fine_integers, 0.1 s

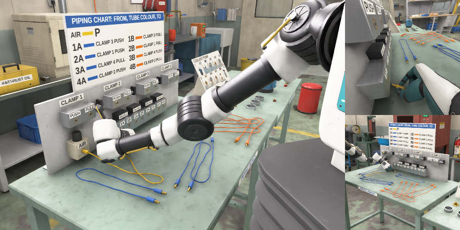R 357 -699 14, 20 -60 -78, -95 -31 0, 0, tips 17 35 124, 16 56 125, 6 44 65, -10 41 57, -21 39 52. Base. Camera 430 251 528, -27 -88 -38, -96 29 1
35697,-69902,1363,21426,-15486,7538,0,1663,3518,12430,1606,5601,12517,635,4394,6478,-959,4079,5702,-2099,3950,5211,0,0,0

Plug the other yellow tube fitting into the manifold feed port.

35683,-69902,1479,21435,-15468,7520,0,1670,4934,11958,1833,4248,11986,635,4494,6278,-1059,4179,5602,-2099,4050,5111,1,0,0
